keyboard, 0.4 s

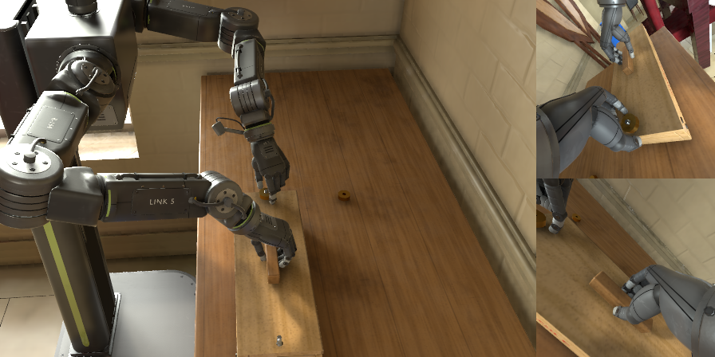R 6 784 758, 0 100 2, 99 0 17, 17, tips 13 24 105, 18 53 105, 3 53 105, -10 51 103, -23 52 91. L -6 784 943, 0 100 1, -46 -1 89, 28, tips 12 -11 105, 13 -67 105, 6 -36 62, -8 -34 55, -18 -33 50. Base. Camera 893, 0 62 78, 100 0 0

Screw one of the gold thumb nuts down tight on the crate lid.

R> f4 x15 thumb 1 1 -1 middle 1 0 0 L> r1 s1
